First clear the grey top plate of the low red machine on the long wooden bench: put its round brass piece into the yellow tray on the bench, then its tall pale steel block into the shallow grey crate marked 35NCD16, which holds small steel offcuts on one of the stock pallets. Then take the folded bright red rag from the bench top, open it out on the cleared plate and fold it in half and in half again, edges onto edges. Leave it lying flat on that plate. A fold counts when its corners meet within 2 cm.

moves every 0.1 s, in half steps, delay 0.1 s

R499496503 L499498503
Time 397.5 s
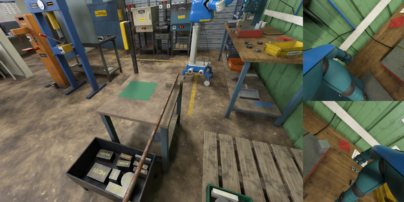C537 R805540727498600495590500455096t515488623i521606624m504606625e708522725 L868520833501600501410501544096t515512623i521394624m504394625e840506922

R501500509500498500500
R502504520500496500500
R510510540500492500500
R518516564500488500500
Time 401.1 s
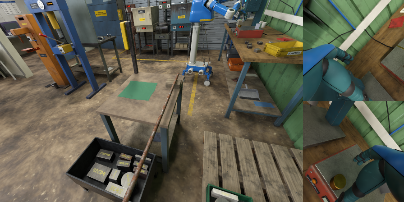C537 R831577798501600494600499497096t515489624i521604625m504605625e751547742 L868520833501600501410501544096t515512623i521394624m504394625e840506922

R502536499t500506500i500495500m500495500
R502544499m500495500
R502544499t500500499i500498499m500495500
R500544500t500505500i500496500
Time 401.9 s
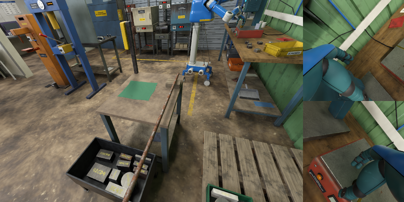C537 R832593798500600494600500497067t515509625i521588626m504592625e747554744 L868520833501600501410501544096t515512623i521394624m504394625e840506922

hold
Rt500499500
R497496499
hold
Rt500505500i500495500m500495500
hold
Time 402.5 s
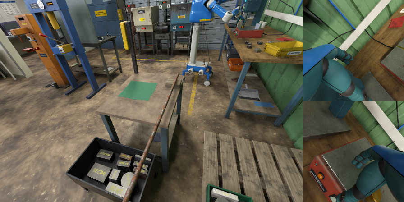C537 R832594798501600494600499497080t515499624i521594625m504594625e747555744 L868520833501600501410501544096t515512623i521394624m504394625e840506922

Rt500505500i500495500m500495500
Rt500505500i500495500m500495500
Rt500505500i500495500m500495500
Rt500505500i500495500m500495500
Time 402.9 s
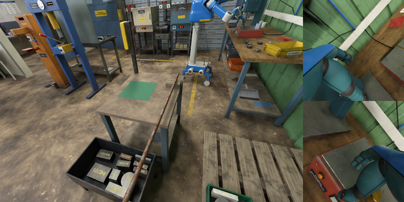C537 R832594798501600494600499497066t515506624i521587625m504587625e747555744 L868520833501600501410501544096t515512623i521394624m504394625e840506922

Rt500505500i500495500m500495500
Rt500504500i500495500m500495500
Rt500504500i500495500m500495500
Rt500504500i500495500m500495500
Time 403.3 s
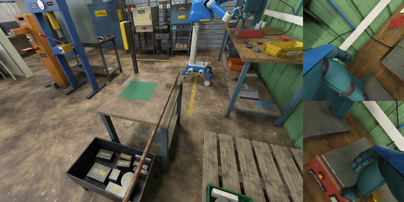C537 R832594798501600494600499497054t515511624i521581625m504581625e747555744 L868520833501600501410501544096t515512623i521394624m504394625e840506922

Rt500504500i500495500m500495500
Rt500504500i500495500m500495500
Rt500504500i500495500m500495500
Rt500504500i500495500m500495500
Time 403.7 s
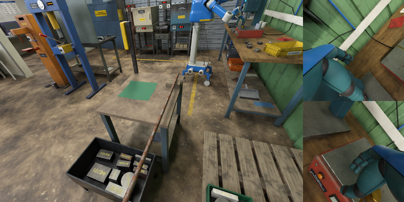C537 R832594798501600494600499497044t515516624i521575625m504575625e747555744 L868520833501600501410501544096t515512623i521394624m504394625e840506922

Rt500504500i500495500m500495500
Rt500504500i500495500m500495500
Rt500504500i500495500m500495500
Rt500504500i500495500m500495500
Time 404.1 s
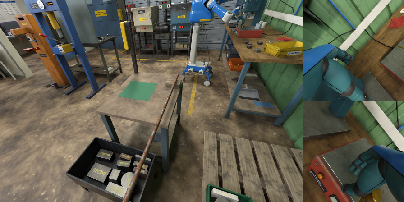C537 R832594798501600494600499497033t515521624i521568625m504568625e747555744 L868520833501600501410501544096t515512623i521394624m504394625e840506922

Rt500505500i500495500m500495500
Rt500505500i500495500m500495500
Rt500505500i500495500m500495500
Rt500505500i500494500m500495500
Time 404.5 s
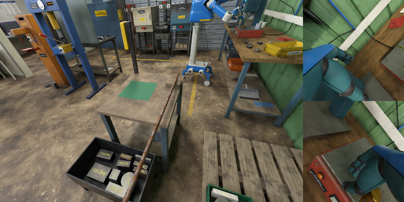C537 R832594798501600494600499497021t515526624i521562626m504562625e747555744 L868520833501600501410501544096t515512623i521394624m504394625e840506922

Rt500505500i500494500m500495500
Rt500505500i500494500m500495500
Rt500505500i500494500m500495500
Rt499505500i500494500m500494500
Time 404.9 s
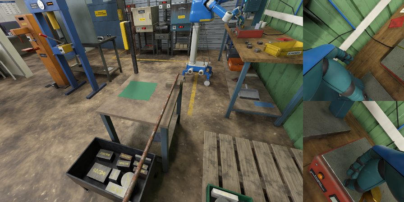C537 R832594798501600494600499497009t516532625i521555626m504556626e747555744 L868520833501600501410501544096t515512623i521394624m504394625e840506922

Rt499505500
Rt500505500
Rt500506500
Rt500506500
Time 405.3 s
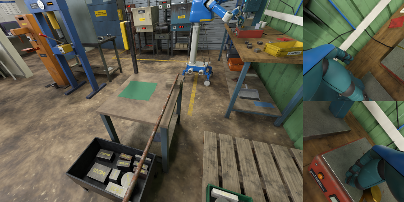C537 R832594798501600494600499497000t515538625i521550626m504551626e747555744 L868520833501600501410501544096t515512623i521394624m504394625e840506922

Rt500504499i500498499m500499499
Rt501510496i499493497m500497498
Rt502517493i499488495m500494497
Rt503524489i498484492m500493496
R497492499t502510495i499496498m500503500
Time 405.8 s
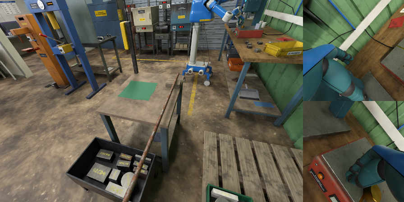C537 R832594798501600494600499497000t514542624i521550625m504549624e747555744 L868520833501600501410501544096t515512623i521394624m504394625e840506922

R499484498t501485501i501516501m500517502e503500501
R502472496t501472502i500532501m499534501
R503466493t501469502i501527501m500529501
R503466486t500477500i499520499
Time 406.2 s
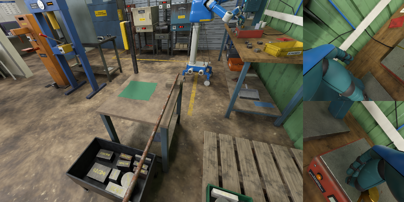C537 R832592798501600494600499497018t515532624i523564626m504566626e747554744 L868520833501600501410501544096t515512623i521394624m504394625e840506922

R502472480m501507500
R501480474
R499488468
R498494462
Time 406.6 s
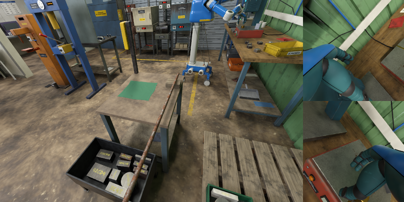C537 R833586794501600494600499497059t515510624i522584625m504584626e747551742 L868520833501600501410501544096t515512623i521394624m504394625e840506922

R498496459
R498496459
R498498459
R498500462e479498489
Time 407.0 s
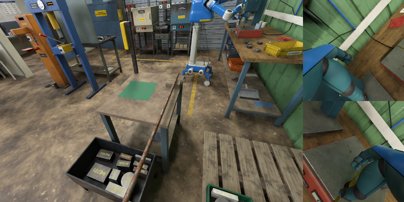C537 R833586786501600494600499498060t515509624i522584625m504584626e743548739 L868520833501600501410501544096t515512623i521394624m504394625e840506922

R497502464
R497508472
R496516479
R498526489
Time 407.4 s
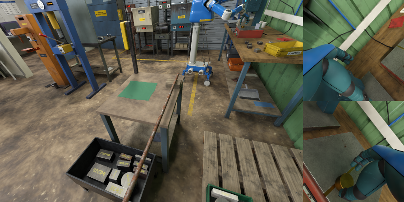C537 R833587779501600494600499497060t515509624i522584625m504584626e739548737 L868520833501600501410501544096t515512623i521394624m504394625e840506922

R498532497
R498526501
R498516501
R498506501
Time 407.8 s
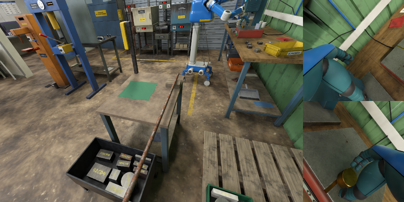C537 R833593777500600494600499497060t515509624i522584625m504584626e737550737 L868520833501600501410501544096t515512623i521394624m504394625e840506922

hold
hold
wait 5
R499500503t500507500i500495500m500495499
R499502503
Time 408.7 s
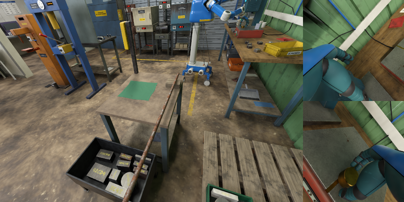C537 R833594777501600494600499497060t515509624i522584625m504584626e737551737 L868520833501600501410501544096t515512623i521394624m504394625e840506922

Ri500495500m500495500
Rt500504500i500495500m500495500
Rt500504500i500495500
Ri500495500m500495500
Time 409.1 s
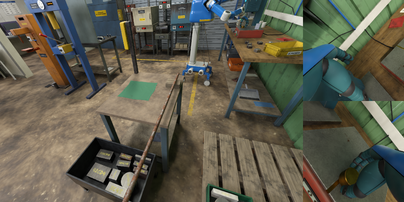C537 R834595778501600494600499497046t515516624i522577625m504577625e737551737 L868520833501600501410501544096t515512623i521394624m504394625e840506922

Rt500504500i500495500m500495500
Rt500504500i500495500m500495500
Rt500499500i499500500m500495500
Rt500503500i499498500m500499500
Rt500507499i499495499m500499499
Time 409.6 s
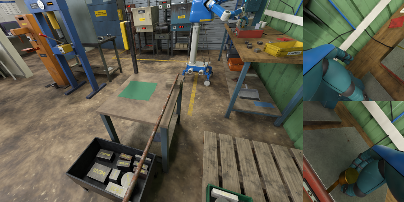C537 R834595778501600494600499497039t515519625i521573626m504572626e737551737 L868520833501600501410501544096t515512623i521394624m504394625e840506922

R496498500t500510498i500494499
Rm500498499
Rt500510498i500493498m500496499
Ri500493499
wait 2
R498494501
R498490501
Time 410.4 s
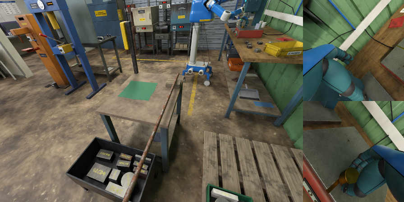C537 R833595778501600494600499497037t515520624i522572626m504573625e737551737 L868520833501600501410501544096t515512623i521394624m504394625e840506922

R498480501
R498470501
R498466501
R497464502
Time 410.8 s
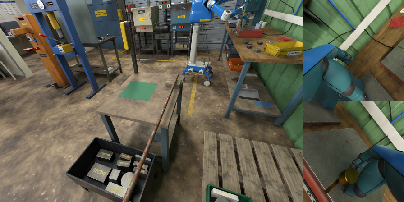C537 R833592777500600494600499497037t515520624i522572626m504573625e737550737 L868520833501600501410500544096t515512623i521394624m504394625e840506922

R497464502
R498466501e504494500
R498474501
R497484502
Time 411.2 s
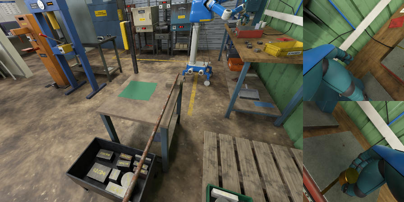C537 R833586778501600494600499497037t515520624i522572626m504573625e738547736 L868520833501600501410500544096t515512623i521394624m504394625e840506922

R497490502
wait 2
R498494501
hold
R497490499
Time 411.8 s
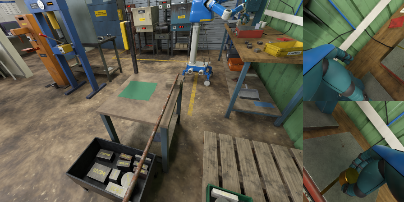C537 R833585778501600494600499497037t515520624i522572626m504573625e739547736 L868520833501600501410500544096t515512623i521394624m504394625e840506922

R496482493
R493466485t501509499
R493450476
R492442467
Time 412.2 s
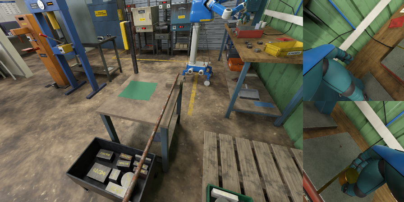C537 R833581775501600494600499497037t515520624i522572626m504572625e738545735 L868520833501600501410500544096t515512623i521394624m504394625e840506922

R491442461
R489454455500502500500
R490466448500506500500
R490480441500510500500
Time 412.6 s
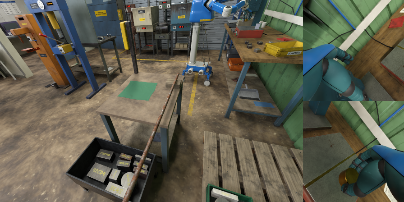C537 R832572767501600494600499497037t515520624i522572626m504572625e735539732 L868520833501600501410500544096t515512623i521394624m504394625e840506922

R490492433500512500500
R489498432500512500500
R488498430500512500500
R489498432500512500500e475498494
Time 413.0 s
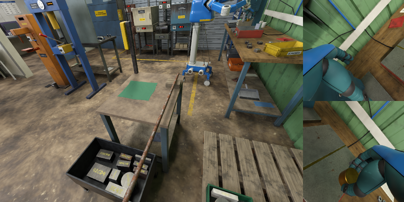C537 R830571753500600494599499489037t515520624i522572626m504572625e729536729 L868520833501600501410500544096t515512623i521394624m504394625e840506922

R491498431500512500500
R495500433500510500500
R502504433500510500500
R511510437499510498500
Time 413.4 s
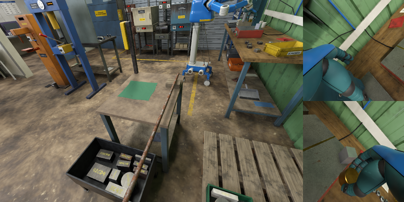C537 R828572739499600495598500481037t515520624i522572626m504572625e724535728 L868520833501600501410501544096t515512623i521394624m504394625e840506922

R520512441497508499500
R528516446498508501500
R533518450500508500500
R535522450499506498500
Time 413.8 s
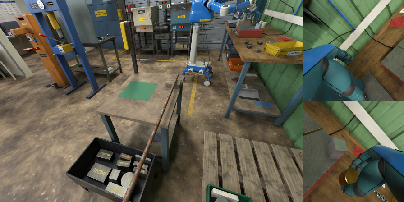C537 R833576727499600495597500475037t515520624i522572626m504572625e725535728 L868520832501600501410501544096t515512623i521394624m504394625e840506922

R537520449499506498500
R536520448499506498500
R535520450499506498500
R530516456497506499500
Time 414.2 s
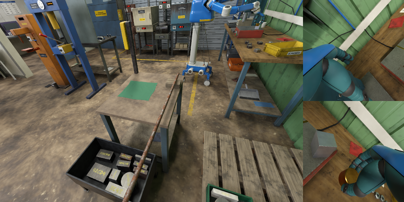C537 R840582715499600495596500471037t515520624i522572626m504572625e732537731 L868520832501600501410501544096t515512623i521394624m504394625e840506922

R522510470
R511502487499502498500
hold
R497494502
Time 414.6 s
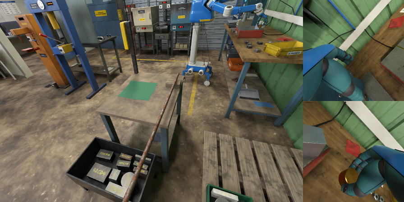C537 R845585710499600495595499469037t515520624i522572626m504572625e738538733 L868520832501600501410500544096t515512623i521394624m504394625e840506922

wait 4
R498492504
hold
hold
B500498500
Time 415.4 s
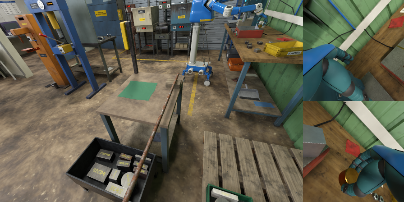C537 R845584710499600495595499469037t515520624i522572626m504572625e738538733 L868520833501600501410500544096t515512623i521394624m504394625e840506922

B502493500
B504486500
R496496498 B506478500
R496498493 B507470500
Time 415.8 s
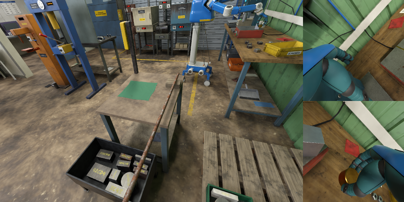C537 R844584708499600494595499469037t515520624i522572626m504572625e737538730 L868520831501600501410501544096t515512623i521394624m504394625e840506919

B509463500
B511457500
B513451500
B514446500
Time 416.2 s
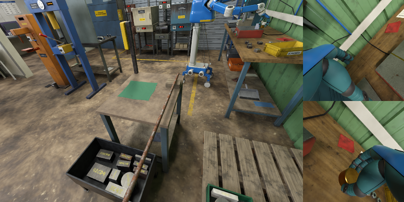C537 R841584693499600494595499469037t515520624i522572626m504572625e734538715 L864520816501600501410501544096t515512623i521394624m504394625e836506903

B515440500
B516436500
B517434500
B518431499
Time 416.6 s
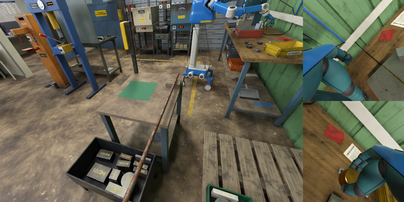C537 R835584668499600494595499469037t515520624i522572626m504572625e728538690 L858520791501600501410500544096t515512623i521394624m504394625e830506879

B518428499
B518427500
B518429500
B518430500
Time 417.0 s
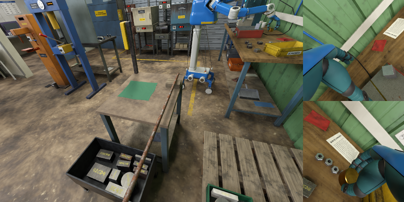C537 R827584638499600495595499469037t515520624i522572626m504572625e721538661 L851520760501600501410500544096t515512623i521394624m504394625e823506849

B517431500
B517434499
B516437499
B515441500
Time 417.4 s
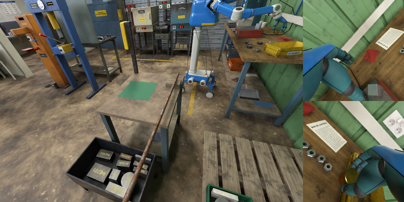C537 R820584608499600495595499469037t515520624i522572626m504572625e713538631 L844520731501600502410500544096t515512623i521394624m504394625e816506820

B513446500
B512453500
B511459500
B509465500
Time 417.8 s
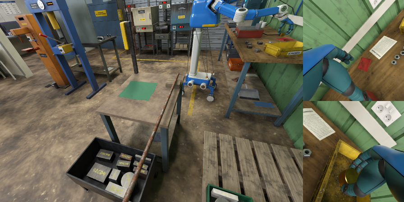C537 R814585584499600495595499468037t515520624i522572626m504572625e708538608 L838520707501600502410500544096t515512623i521394624m504394625e810506797

B507472500
B505479500
B503487500
hold
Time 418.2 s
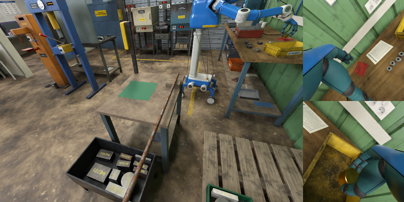C537 R811585572499600495595499469037t515520624i522572626m504572625e705538596 L835520695501600502410500544096t515512623i521394624m504394625e807506785

hold
hold
hold
hold
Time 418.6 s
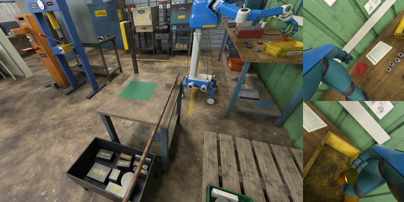C537 R811584572499600495595499469037t515520624i522572626m504572625e705538595 L835520694501600501410501544096t515512623i521394624m504394625e807506784

hold
hold
hold
hold
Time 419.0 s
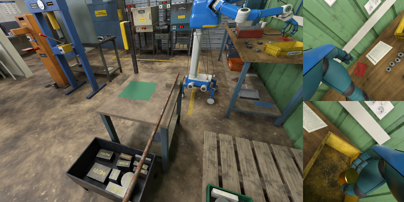C537 R811584571499600495595499468037t515520624i522572626m504572625e704538595 L835520694501600501410500544096t515512623i521394624m504394625e807506783

Ri499493498m500497500
hold
R498496504 L501500509500502500500
R499502503 L504506514500504500500
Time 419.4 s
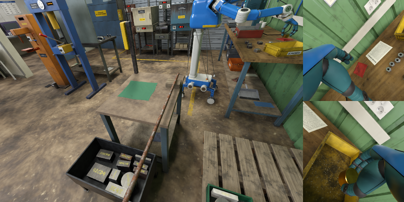C537 R811584571499600495595499468037t515520624i521572625m504572626e704538595 L835520694501600501410500544096t515512623i521394624m504394625e807506783

R499512503 L511514530500508500500
R499524503 L520526549500514500500
R499530503500498500500 L527536563500518500500
R500534504 L529540567499520498500
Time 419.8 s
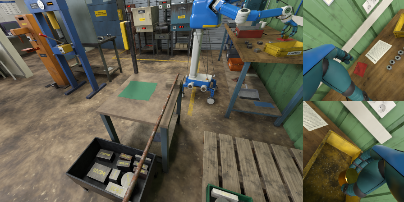C537 R811588571499600495595499468037t515520624i521572625m504572626e705539595 L837523699501600502413500549096t515512623i521394624m504394625e806508789

R503532505 L529538564497520499500
R501534502 L531538563498518501500
R500534500497498499500 L530540561500518500500
R498536501 L527540561500520500500
